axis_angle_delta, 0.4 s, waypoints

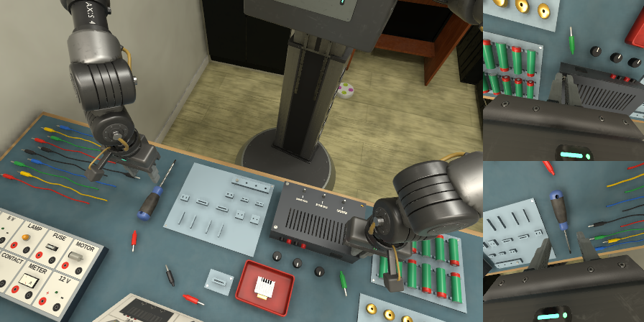R 614 -184 119, 0 0 -100, 20 -98 0, 51. L 516 342 82, 0 0 -100, 20 -98 0, 8. Base. Camera 777 200 719, -45 -28 -85, -50 86 -2

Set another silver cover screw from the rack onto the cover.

right position: 0.0 0.0 0.0; rotation: 0.97 0.25 0.05 0.1
left position: 0.0 0.0 -0.2; gripper: 1.9
base: 0.0 0.0 0.0
